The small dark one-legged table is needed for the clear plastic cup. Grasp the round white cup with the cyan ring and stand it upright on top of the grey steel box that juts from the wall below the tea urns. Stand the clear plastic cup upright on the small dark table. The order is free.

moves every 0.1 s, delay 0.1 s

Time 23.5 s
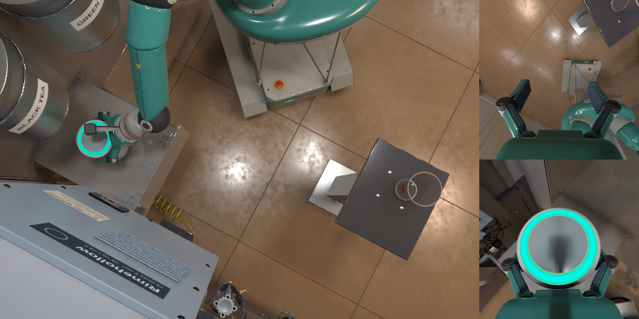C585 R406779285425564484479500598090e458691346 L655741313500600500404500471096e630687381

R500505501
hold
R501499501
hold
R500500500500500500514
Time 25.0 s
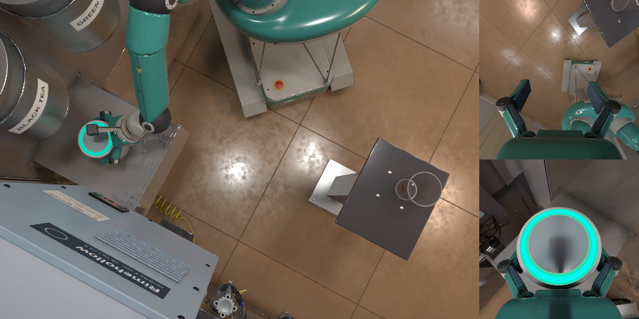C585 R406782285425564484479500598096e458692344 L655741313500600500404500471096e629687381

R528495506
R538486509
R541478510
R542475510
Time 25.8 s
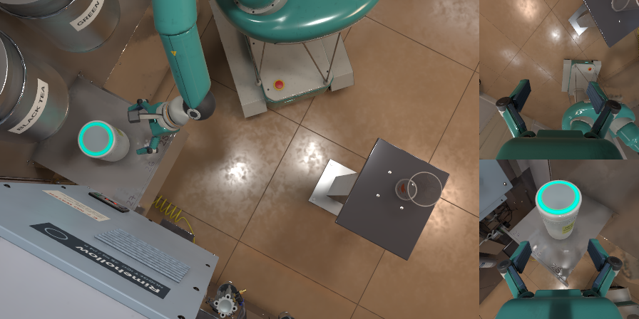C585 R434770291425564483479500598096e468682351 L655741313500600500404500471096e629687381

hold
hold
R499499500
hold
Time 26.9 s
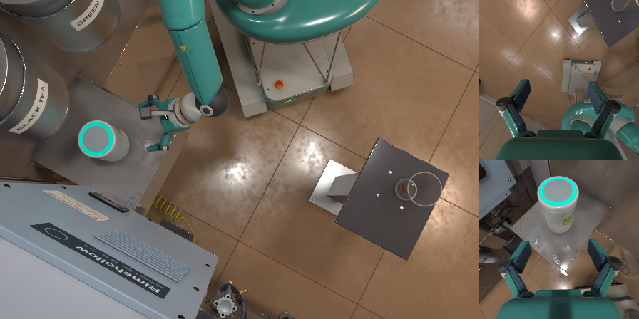C585 R439768292425564484479500598096e470681352 L655741313500600500404500471096e629687381

done
